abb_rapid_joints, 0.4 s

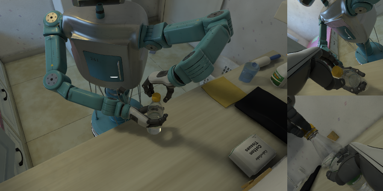R joints 74 -13 -84 69 -71 3 -141, 417 348 940, -51 86 -2, 86 51 0, 17, tips 17 26 122, 21 63 122, 8 53 123. L joints -14 124 35 91 157 -91 -89, 434 319 1056, 0 0 -100, 34 94 0, 42, tips 15 -18 124, 23 -75 125, 6 -75 125. Torso joints 185. Camera 915 351 1577, -67 -12 -74, -21 98 4
T_ROB_R: MoveAbsJ [74.1,-13.2,-84.2,69.5,-71.1,3.4,-141.2], vmax, fine, tool0;
T_ROB_R: g_MoveTo 17.3;
T_ROB_R: Set_thumb [16.9,25.9,122.0];
T_ROB_R: Set_index [21.4,63.0,122.4];
T_ROB_R: Set_middle [7.6,53.3,123.2];
T_ROB_L: MoveAbsJ [-14.2,124.2,34.8,91.0,156.6,-91.3,-89.3], vmax, fine, tool0;
T_ROB_L: g_MoveTo 41.6;
T_ROB_L: Set_thumb [15.0,-18.3,123.9];
T_ROB_L: Set_index [23.4,-74.9,125.1];
T_ROB_L: Set_middle [6.3,-75.0,124.9];
Set_torso [185.0];

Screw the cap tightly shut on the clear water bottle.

T_ROB_R: MoveAbsJ [74.6,-13.2,-84.6,69.6,-71.0,3.1,-140.8], vmax, fine, tool0;
T_ROB_R: g_MoveTo 2.4;
T_ROB_R: Set_thumb [19.3,53.7,113.1];
T_ROB_R: Set_index [20.3,55.4,120.6];
T_ROB_R: Set_middle [5.3,41.8,118.0];
T_ROB_L: MoveAbsJ [6.1,113.8,23.7,106.5,143.5,-70.7,-47.5], vmax, fine, tool0;
T_ROB_L: Set_thumb [15.2,-17.7,123.9];
T_ROB_L: Set_index [23.4,-75.5,125.0];
T_ROB_L: Set_middle [6.8,-75.6,124.9];
